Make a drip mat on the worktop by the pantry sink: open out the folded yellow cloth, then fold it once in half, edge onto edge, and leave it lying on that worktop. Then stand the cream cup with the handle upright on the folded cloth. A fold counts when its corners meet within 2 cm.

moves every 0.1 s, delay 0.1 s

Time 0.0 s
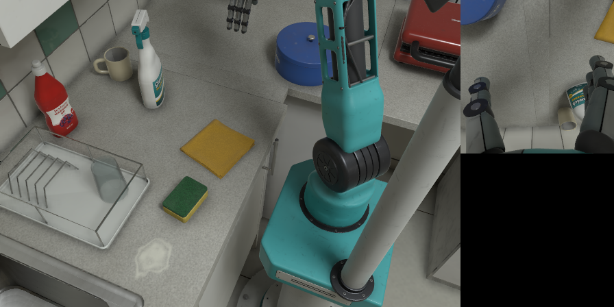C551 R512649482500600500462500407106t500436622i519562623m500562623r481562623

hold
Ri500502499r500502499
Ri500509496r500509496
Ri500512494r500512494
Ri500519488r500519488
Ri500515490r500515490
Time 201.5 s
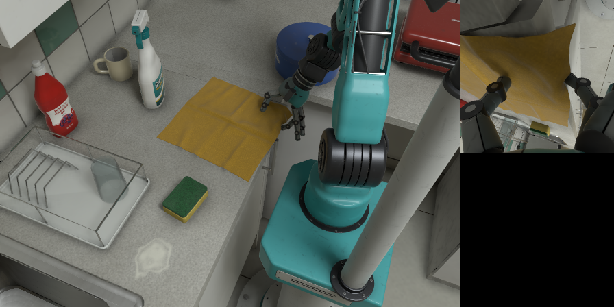C551 R532705447452587488574533441059t500462622i519586609m500536623r481586608

R500492500501499498500
R500492500502500497500
R499492499502500497500
R498493499502499496500
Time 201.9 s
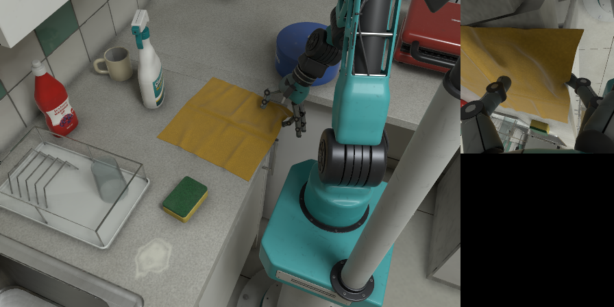C551 R532702447454588489575532442059t500462622i519586609m500536623r481586608

R499495500502499496500
R499497500
hold
hold
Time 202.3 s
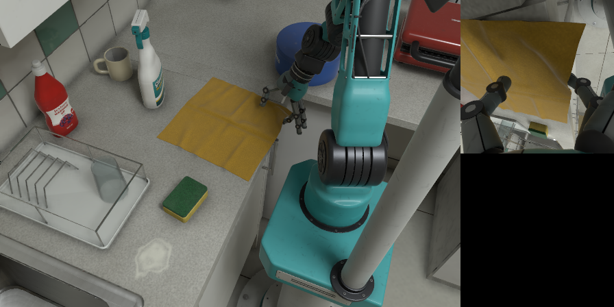C551 R532700447458590491577530444059t500462622i519586609m500536623r481586608

hold
R501500499500499499500t500504500m500497500
R502501499500499497500t500505500m500495500
R502502498500499497500t500505500
R502502498500499497500t500505500m500495500
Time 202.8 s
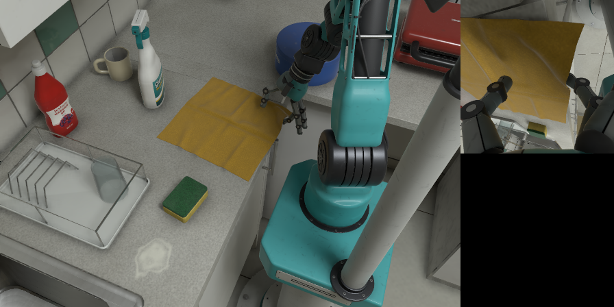C551 R532700446460591490578528444055t500464622i519586609m500534623r481586608

R502501498500499497500t500505500m500495500
R502501498500500497500m500495500
R501501498500499496500t500505500m500495500
R501501498500499495500t500505500m500495500
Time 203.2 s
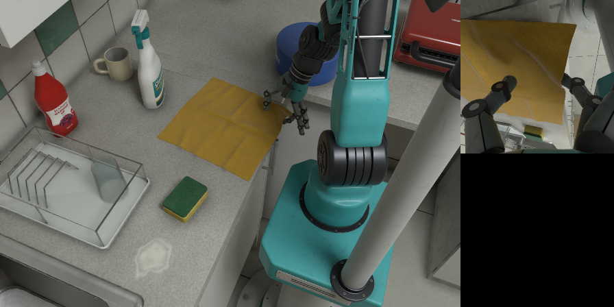C551 R533701445464593490580525445045t500469622i519586609m500529623r481586608

R501501499500499495500t500505500m500495500
R502502499501499495500t500505500m500495500
R502502498501499495500t500505500m500494500
R501501498501499494500t500505500m500494500
